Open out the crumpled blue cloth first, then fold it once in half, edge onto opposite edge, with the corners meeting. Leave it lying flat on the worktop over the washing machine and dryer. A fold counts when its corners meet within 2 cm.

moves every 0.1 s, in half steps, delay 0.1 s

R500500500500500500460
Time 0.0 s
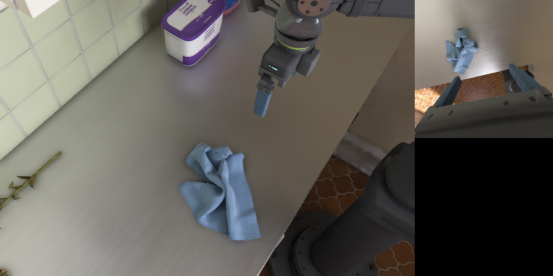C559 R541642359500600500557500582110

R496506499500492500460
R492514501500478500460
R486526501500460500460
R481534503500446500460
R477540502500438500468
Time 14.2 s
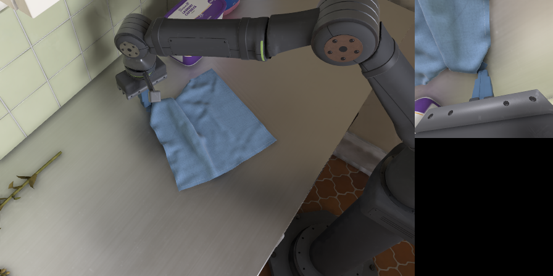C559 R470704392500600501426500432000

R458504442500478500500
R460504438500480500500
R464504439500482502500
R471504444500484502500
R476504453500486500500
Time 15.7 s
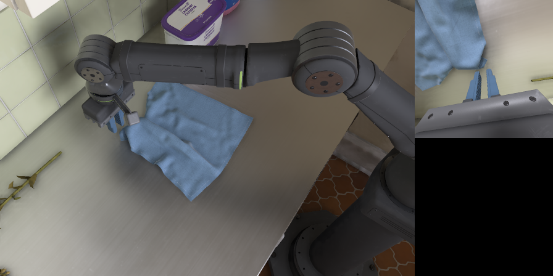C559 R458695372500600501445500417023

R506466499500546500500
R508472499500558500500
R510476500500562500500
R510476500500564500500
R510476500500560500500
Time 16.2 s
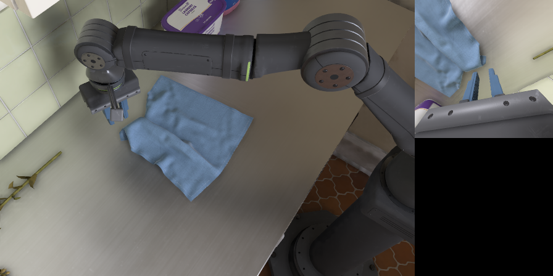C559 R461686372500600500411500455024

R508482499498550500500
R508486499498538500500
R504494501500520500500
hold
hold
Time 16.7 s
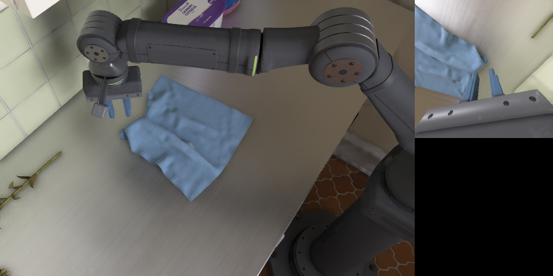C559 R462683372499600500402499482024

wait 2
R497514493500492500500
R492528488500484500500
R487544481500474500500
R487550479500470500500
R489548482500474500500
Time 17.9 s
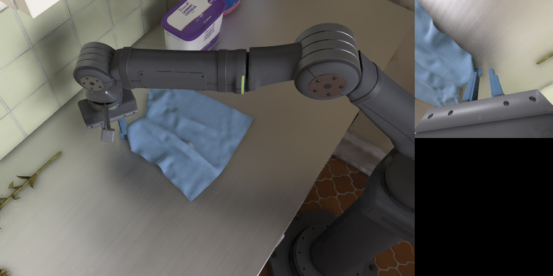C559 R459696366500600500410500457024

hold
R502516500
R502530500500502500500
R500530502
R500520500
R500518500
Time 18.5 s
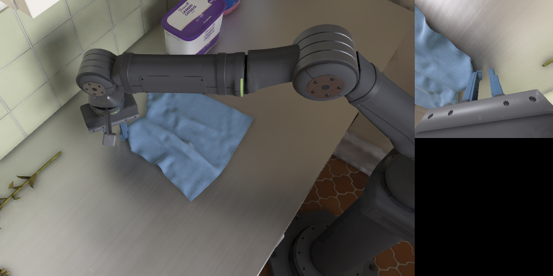C559 R459702367500600500409500457024

R500516500
R500510500
R500504500
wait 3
R500504500500500500476
hold
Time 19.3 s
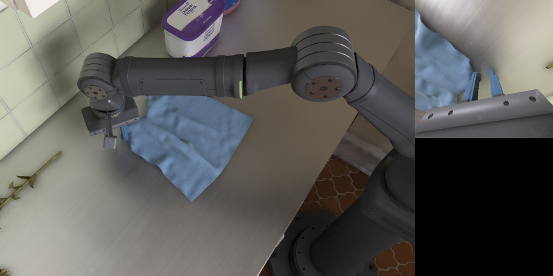C559 R459703367500600500409500458024

hold
hold
hold
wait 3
R498484498
R498462498
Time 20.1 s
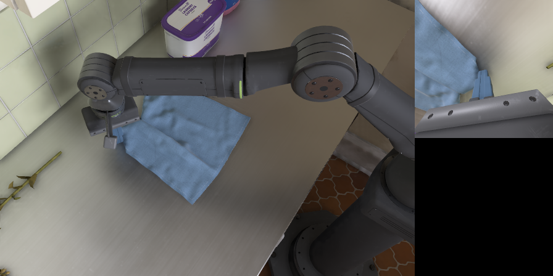C559 R459703366500600500409500457000

R497452495
R497460495
R498474498
R500490500
hold
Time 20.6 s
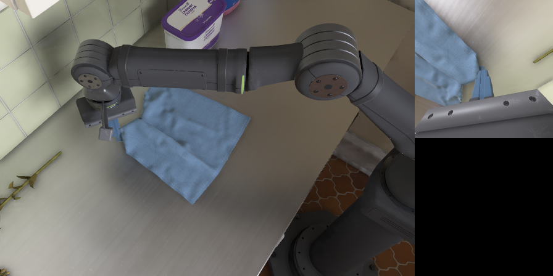C559 R458694366500600500409500457000

hold
hold
R495516503500506500500
R491532506500510500500
R493534507500510500500
R497524504500506500500
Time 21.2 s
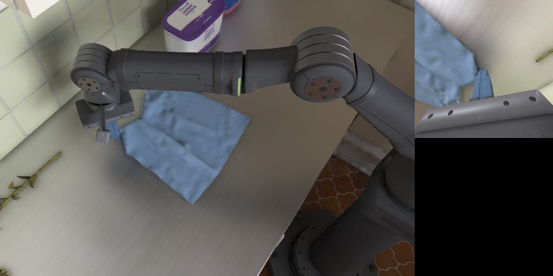C559 R457699367500600500407500462000

R500518502
R500518502
R502516502
R502516500
hold
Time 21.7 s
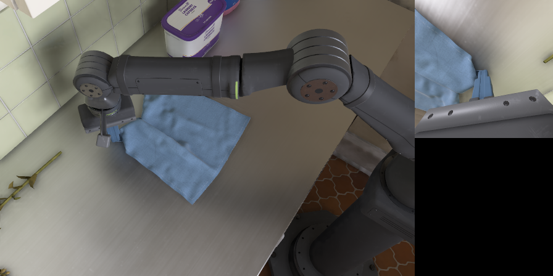C559 R457704367500600500407500463000

R500504500
hold
hold
R498504502500522500500
R493504505500544500500
R491504506500554498500
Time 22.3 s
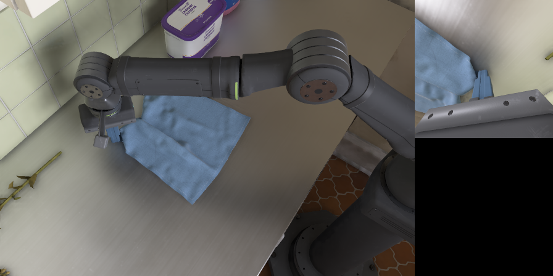C559 R456704367500600500403500477000

R491504506500556498500
R493504507500556500500
R492504509500554500500
R492504509500554500500
R492504509500554500500
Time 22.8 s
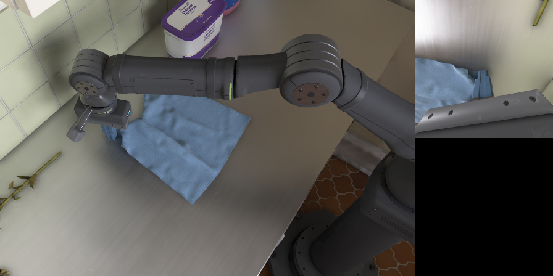C559 R454704369501600500404501527000

R492504509500554500500
R493504507500550500500
R495504505500532500500
hold
hold
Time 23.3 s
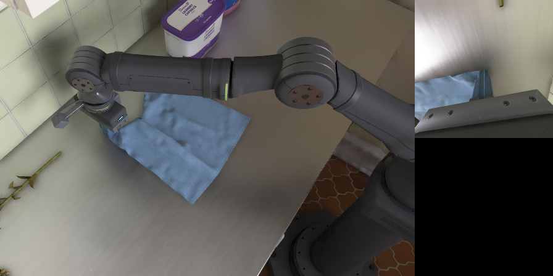C559 R453704371501600500418501557000

hold
R500486500500494500500
R500472498500490500500
R500476498
hold
hold
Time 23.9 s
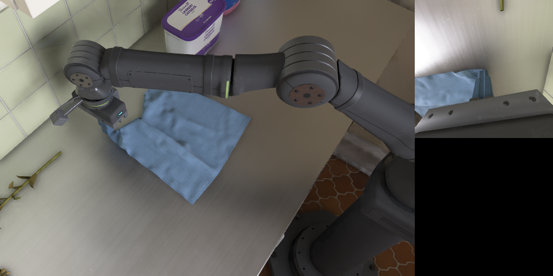C559 R453700370501600500415501553000

R498494498500476500524
R496488497500450500500
R497484495500436502500
R497484495500434502500
R497484495502436502500
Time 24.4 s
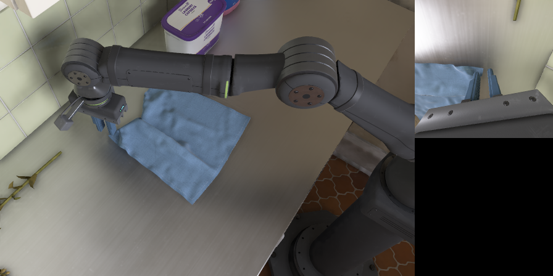C559 R453698370500600500404500526024

R497488495502444500500
R498492498500464500500
R500498500
hold
hold
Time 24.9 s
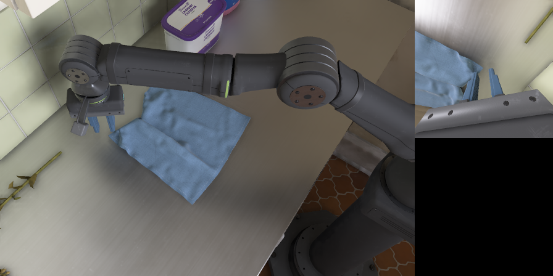C559 R452695369500600500401500487024

hold
R503514496500504500500
R505528495500506500500
R505530495500506498500
R505522497
R502518498500502500500
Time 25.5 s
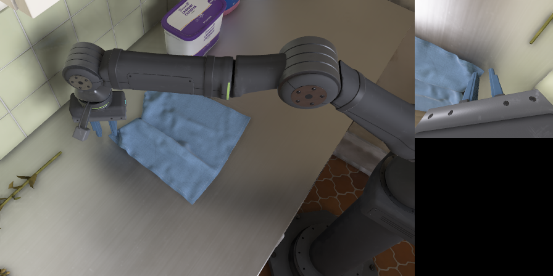C559 R453700368500600500400500491024

R500514498
R500514500
R500514500
hold
hold
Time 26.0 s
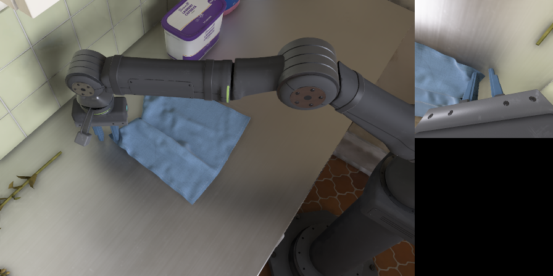C559 R453704368500600500400500491024

hold
R500504500
hold
R500506500
hold
hold
hold
hold
hold
R500506500500500500476
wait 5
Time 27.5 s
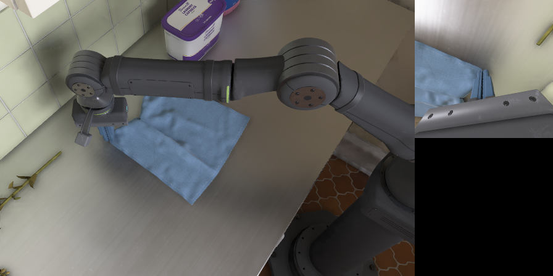C559 R453704368500600500400500491001

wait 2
R501478492500496500500
R503452484500494500500
R504428476500490502500
R507422471500488500500
R511416459500484500500
R512418453500478500500
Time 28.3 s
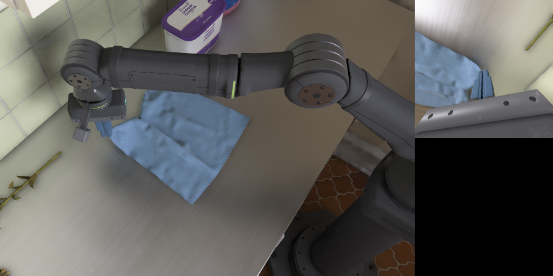C559 R454691364500600500401500485001

R515426448500474500500
R516430444500474500500
R515440452500478500500
R510456465500484498500
R506476481500490498500
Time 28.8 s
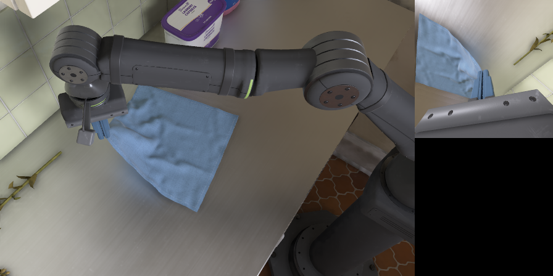C559 R458671350500600500407500463001

hold
hold
hold
hold
R490516488500496502500
R478534476500494502500
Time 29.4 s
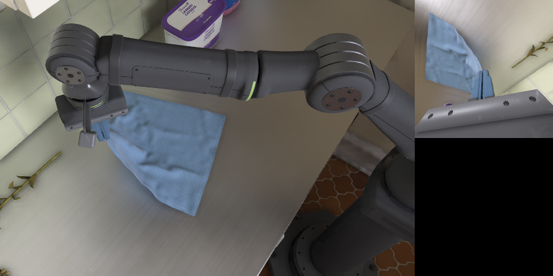C559 R458670347500600500409500459001

R471550466500490502500
R470554466499490504500
R470554466499490504500
R470556464499488504500
R471558466499488504500
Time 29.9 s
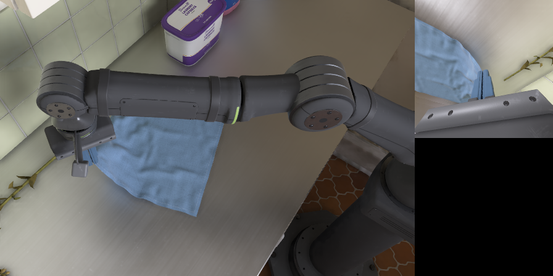C559 R450684338497600500413497451001

R473556469499490504500
R473560469500490502500
R475558469500488502500
R480552474500490502500
R483540481500492502500
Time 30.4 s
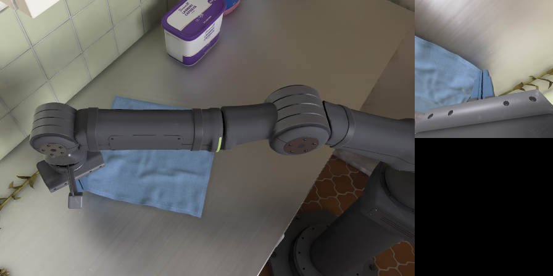C559 R444698330495600499418496443001

R490522490
hold
hold
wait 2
R500500500500500500523
hold
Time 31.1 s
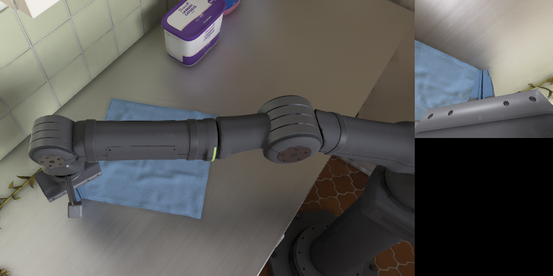C559 R443701329495600499419495441001

hold
hold
hold
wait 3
R500490500
R502472500
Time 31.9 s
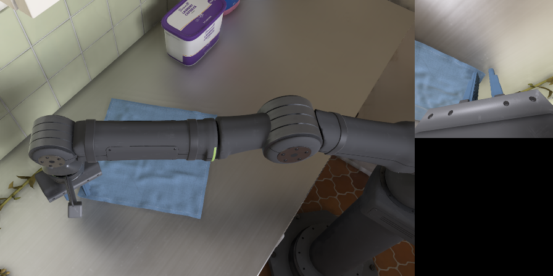C559 R443701329495600499419495441024

R502454500
R504448501
R504468501
hold
hold
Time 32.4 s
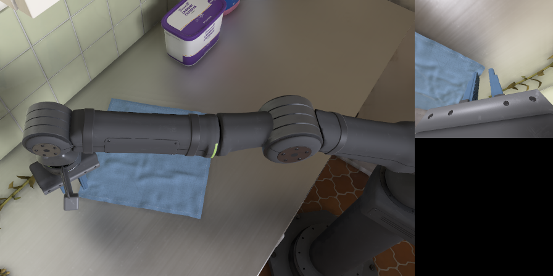C559 R444691329495600499419495441024

R518500513
R536500527500500498500
R559496545
R575502560500502498500
R591496571500502498500
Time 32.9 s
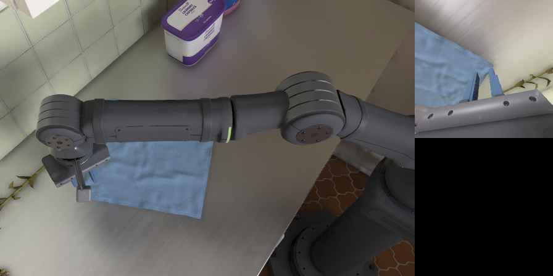C559 R452692336496600499419496441024

R595500572501502496500
R594500574501502496500
R592500574501502496500
R592500574501502496500
R593500572501502496500
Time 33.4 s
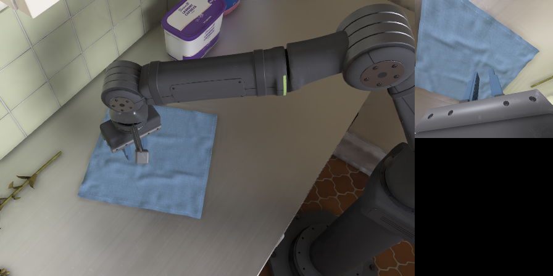C559 R477692355498600499418498443024

R594500574
R591500571503502496500
R580498563
R561500545500502498500
R537500529500502498500
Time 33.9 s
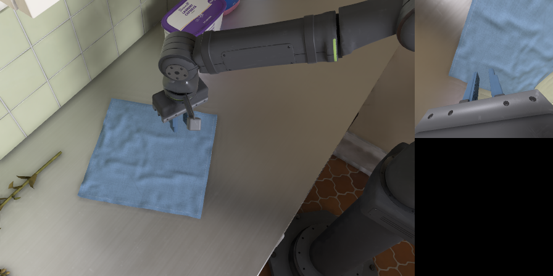C559 R498692372499600500417500444024

hold
hold
hold
hold
R502520502
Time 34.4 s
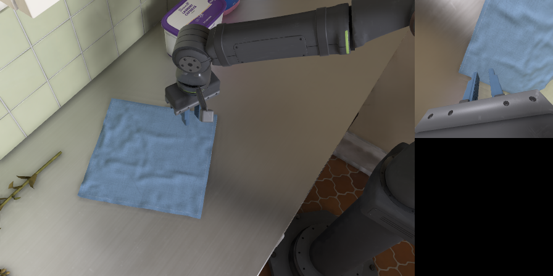C559 R502692376500600500417500445024

R503540505
R503544505
R504536503
R502526502
R502520502
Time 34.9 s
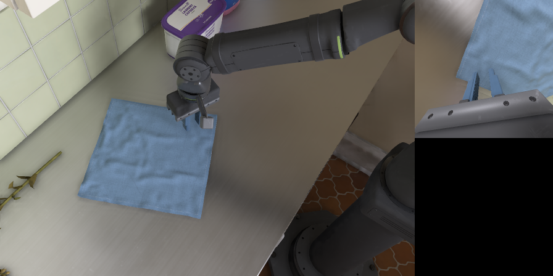C559 R503700377500600500417500445024

R502518500
R500516500
hold
R502504502
R516502513
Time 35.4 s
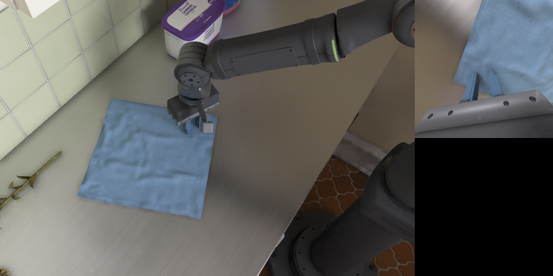C559 R503704377500600500417500445024

R532502524
R545502534
R548502539
R549502541
R551502542
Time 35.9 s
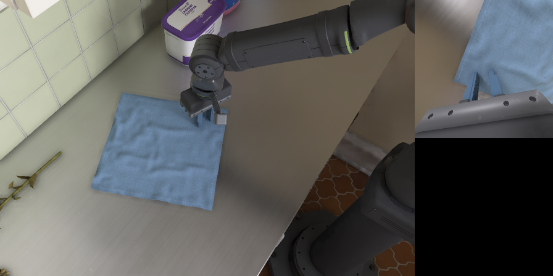C559 R512704384500600500417500445024

R553502542
R550502539
R543502534
R534502528
R520502516
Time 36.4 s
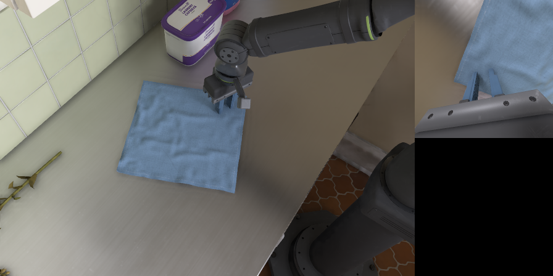C559 R524704394500600500417500445024

R507502505
hold
hold
R498480500
R496460497
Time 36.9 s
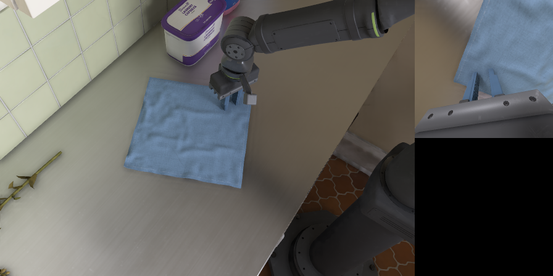C559 R527703396500600500417500445024

R486446489
R475450481
R455462468
R441478455498498500500
R423492441
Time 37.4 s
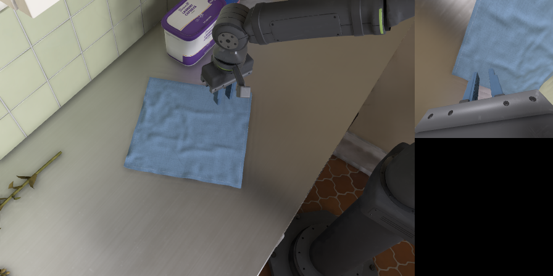C559 R519692390500600500417500445024

R414496436500496500500
R409500431
R414498434500498500500
R410500433498498500500
R410500433498496502500
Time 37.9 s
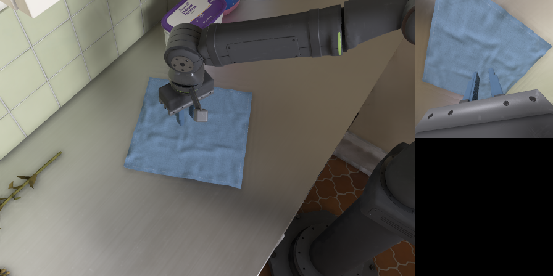C559 R495691371501600500418501442024

R410500433
R411498431500498500500
R412500433500498500500
R418500436500496502500
R432500449
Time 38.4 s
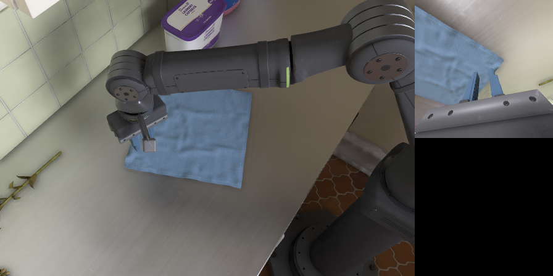C559 R472691354501600500420501440024

R448500462
R473500481
R491500492
hold
hold
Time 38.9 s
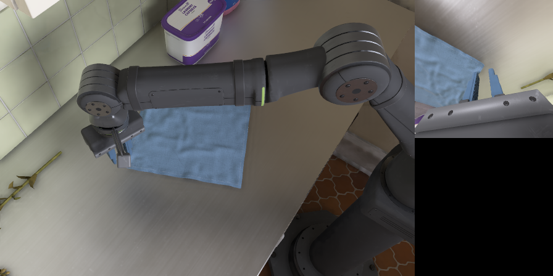C559 R465690348500600500420500440024

hold
R502522500
R502544500
R502550500500502500500
R502542500
R502530500
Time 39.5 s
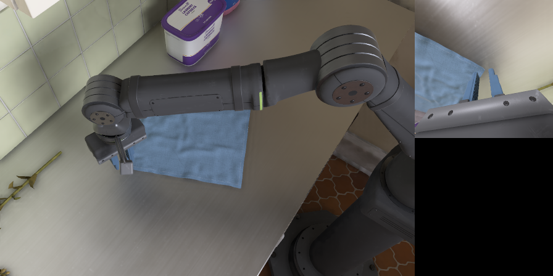C559 R465699349500600500420500440024

R502522500
R500518500
R500518500
hold
hold
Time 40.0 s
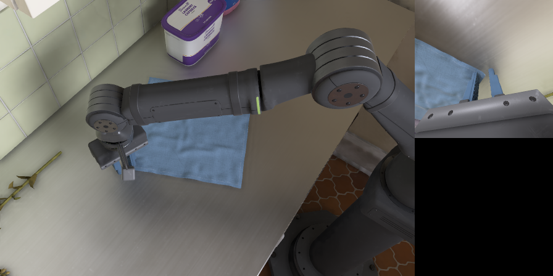C559 R465704349500600500420500440024

hold
R500504498500500500476
hold
hold
R500504500
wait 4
R516484503502510502500
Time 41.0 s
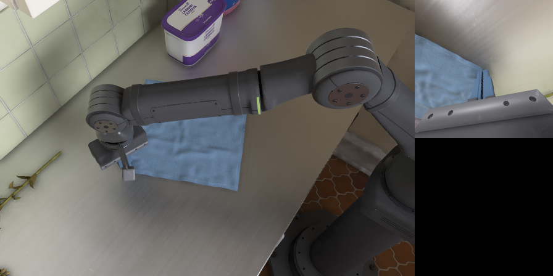C559 R465704348500600500420500440002

R534464504503522505500
R552448505505530507500
R562448507507534505500
R572450509508544510500
R576458508508554512500
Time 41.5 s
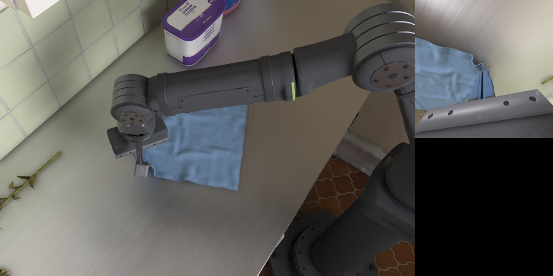C559 R479692350494600506406497465002

R582466507508558514500
R582476507508556514500
R584480499507556516500
R583484492505556517500
R584484485505558519500
